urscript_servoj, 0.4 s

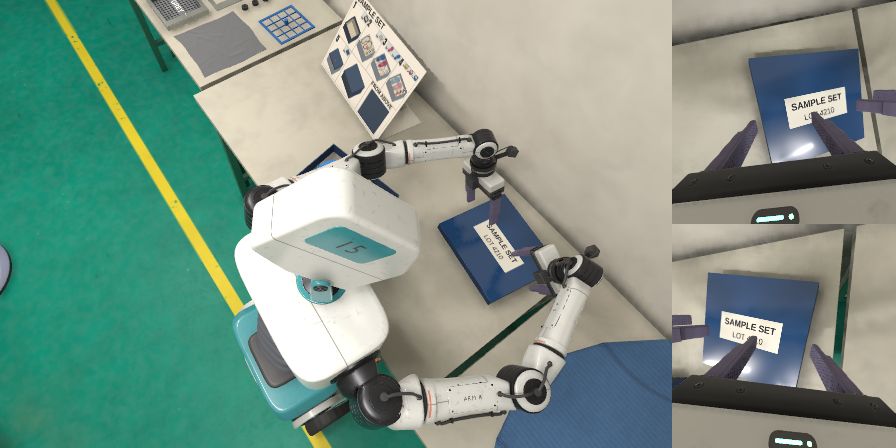R joints 79 29 -72 58 -92 81 -149, 637 -170 77, 14 31 -94, -4 -95 -32, 100. L joints 80 6 -63 38 79 -83 22, 654 49 80, 9 -34 -94, -11 -94 33, 100. Torso joints 313. Base. Camera -50 -234 1214, 23 37 -90, 86 -51 1
servoj([1.3862, 0.4982, -1.2499, 1.0189, -1.6115, 1.4054, -2.6037]) # right
rq_move(57) # right
servoj([1.3994, 0.1090, -1.1055, 0.6574, 1.3721, -1.4561, 0.3800]) # left
rq_move(55) # left
set_torso([0.313])
set_base([0.000, 0.000, 0.0000])

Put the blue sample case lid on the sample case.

servoj([1.3730, 0.4934, -1.2530, 1.0096, -1.6158, 1.3905, -2.6117]) # right
servoj([1.3827, 0.1074, -1.1062, 0.6531, 1.3654, -1.4404, 0.3727]) # left
set_base([0.000, 0.000, -0.0001])
